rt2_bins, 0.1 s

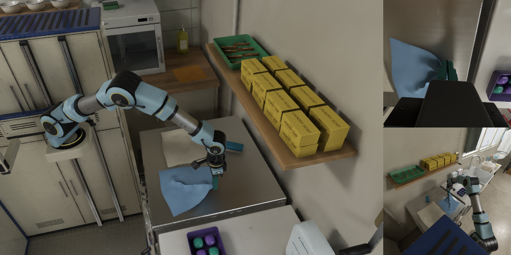R 726 -429 74, 0 1 -100, -4 -100 -1, 2. Camera 498 -1153 1023, 15 75 -64, 97 -22 -4

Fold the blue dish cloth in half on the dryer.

0 124 132 136 127 128 126 253
